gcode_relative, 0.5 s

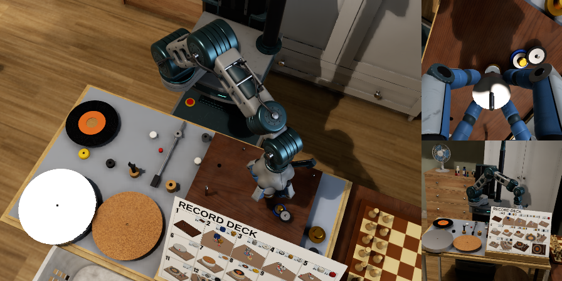R 428 347 887, 0 -1 -100, 97 -25 0, 50, tips 0 -36 157, 36 0 157, 0 34 157, -34 0 157. Base. Camera 907 370 2053, -41 -18 -89, -42 91 1

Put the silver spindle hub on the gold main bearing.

G91 G1 X-1.3 Y4.8 Z-4.7 A0.0 B0.0 C0.0 S35.9
